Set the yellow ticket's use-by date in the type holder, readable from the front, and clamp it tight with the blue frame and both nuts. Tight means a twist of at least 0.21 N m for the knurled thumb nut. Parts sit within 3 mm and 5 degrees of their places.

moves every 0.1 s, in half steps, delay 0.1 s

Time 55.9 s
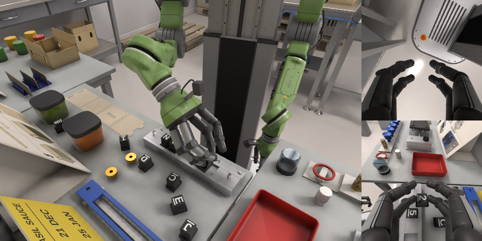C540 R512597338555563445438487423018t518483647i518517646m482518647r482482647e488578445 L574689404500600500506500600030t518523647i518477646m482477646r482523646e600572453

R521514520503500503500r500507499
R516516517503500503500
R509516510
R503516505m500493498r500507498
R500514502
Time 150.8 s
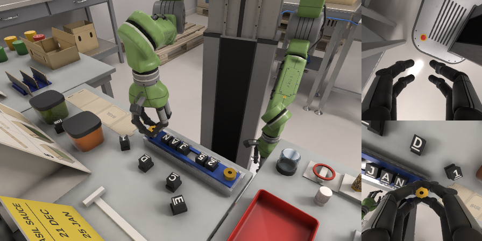C540 R477608372500600500405500531000t519494645i518506645m482505645r482494645e488558447 L574689404500600500506500600030t518523647i518477646m482477646r482523646e599570450

R502496501500564500500
hold
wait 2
Rt500509496i500485493m500486493r500515493
R502496500500496500500t500501499i500496497m500497498r500504497
R502494500500492500500t500491501i500508501m500508501r500493501
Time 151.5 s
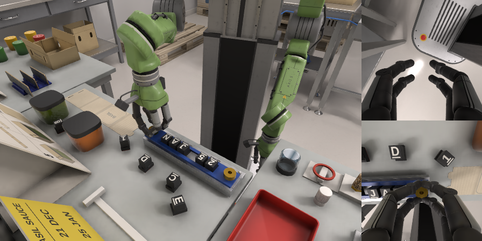C540 R477608372500600500423500564000t519494645i518506645m482505645r482494645e488556447 L574689404500600500506500600030t518523647i518477646m482477646r482523646e599569450

R500494502500486500500t499488501i500512501m500512501r500488501
R500494502500464500500t499488501i500513501m500513501r500487501
R500496502500440500500i500510501m500512501
R500498500500412500500t500498501i500503501m500504501r500497501e499522496 Le500498500
R500500500500394500500
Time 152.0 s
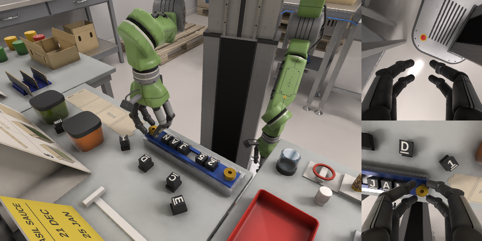C540 R477607372500600500409500542021t518481646i518519646m482518646r482481646e488557447 L574689404500600500506500600030t518523647i518477646m482477646r482523646e599569450

R498500500500386500500t500501500i500498500m500498500r500501500
R498500500500384500500
R500500500500384500500
R500500502502384500500
R500500502502384500500
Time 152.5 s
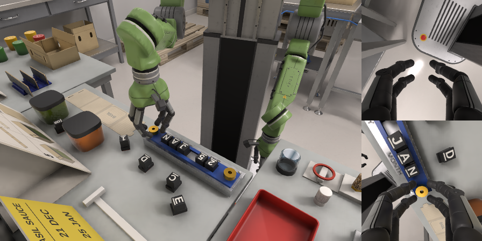C540 R477607372500600500417500444020t518482646i518518647m482519647r482482647e488562446 L574689404500600500506500600030t518523647i518477646m482477646r482523646e599569450

R500500500500384500500
R500498500500384500500
R500500500500382500500e500504498
R500500500500382500500
R499500502500384500500e500502498
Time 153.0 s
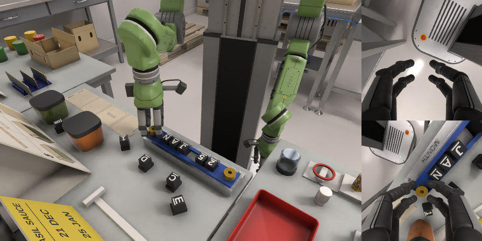C540 R477607372500600500522500402020t518482646i518518647m482519647r482482647e488566445 L574689404500600500506500600030t518523647i518477646m482477646r482523646e599569449

R500500502500384500500e500500498
R500500500500384500500e500496500
R500502500500384502500
R500502500500384502500e500504498
R500502500500384500500e500500498
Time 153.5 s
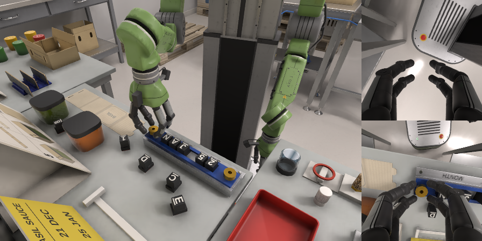C540 R477607372499600500596500473020t518482646i518518647m482519647r482482647e488567445 L574689404500600500506500600030t518523647i518477646m482477646r482523646e598569449

R500502502500384500500
R499502502500382500500e500502500 Le500502500
R500500500500390500500e500494500 Le500502500
R500500500500432500500
hold
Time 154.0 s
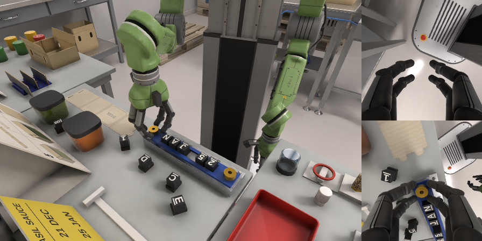C540 R477608372500600500574500567020t518482646i518518647m482519647r482482647e488566445 L574689404500600500506500600030t518523647i518477646m482477646r482523646e598569449

R500500502500496500500
hold
hold
Rt500502500i500496500m500497500r500503500
Rt500504500i500494500m500495500r500505500
Rt500504500
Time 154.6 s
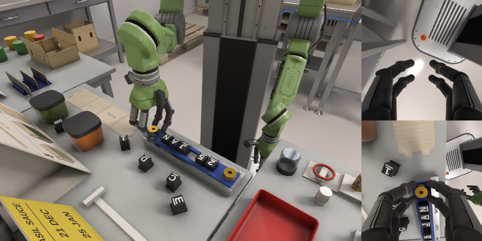C540 R477608372500600500571500571018t518483646i518517647m482517647r482483647e488567445 L574689404500600500506500600030t518523647i518477646m482477646r482523646e598569449

Rt500504500i500494500m500495500r500505500
Rt500504500i500494500m500495500r500505500
Rt500504500i500494500m500495500r500505500
Rt500504500i500494499m500495500r500505500
Rt500505500i500497499m500495500r500505500
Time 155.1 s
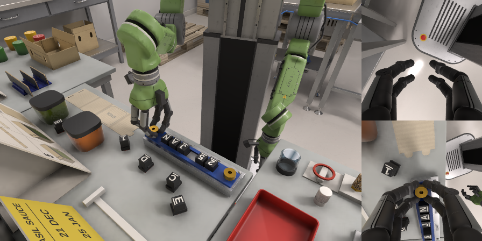C540 R477608372500600500571500571005t518488646i518509647m482511647r482489647e488567445 L574689404500600500506500600030t518523647i518477646m482477646r482523646e598569449

Rt500505500i500499499m500495500r500500499
Rt500505500m500495500
Rt500503499i500494498m500495498r500506498
Rt500507496i500487494m500488494r500514495
Rt500512493i500480490m500482489r500521491
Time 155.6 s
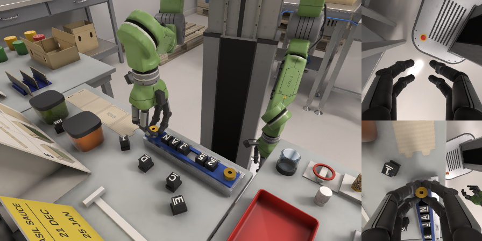C540 R477608372500600500571500571000t519492647i518508647m482507647r482490647e488567445 L574689404500600500506500600030t518523647i518477646m482477646r482523646e598569449

Rt500513492i500479489m500481489r500521489
R500498500500508500500t500513494r500521490
R500498500500546500500
R500498500500588500500t499512494
R498498500500608500500
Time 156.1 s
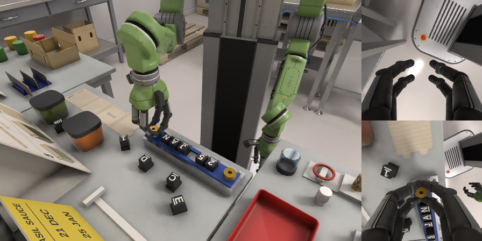C540 R477608372500600500580500560000t519494646i518505646m482505646r482494646e488566445 L574689404500600500506500600030t518523647i518477646m482477646r482523646e598569449

R498498500500612500500
R500498502500614502500
R500498502500614500500m500481490
R500498502498612500500
R500498502500612500500
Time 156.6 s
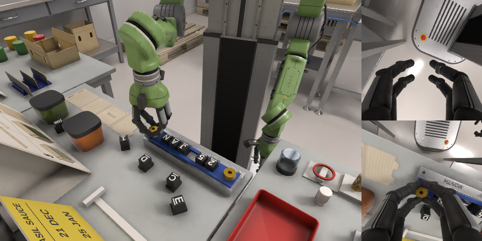C540 R477608372500600500593500463000t519494646i518505646m482506646r482495646e488560447 L574689404500600500506500600030t518523647i518477646m482477646r482523646e598569449

R500498502500612500500e500496500
R500498502500612500500
R500498502500612500500e500500502
R500498502500614500500e499502502
R500498502498614500500e500502502
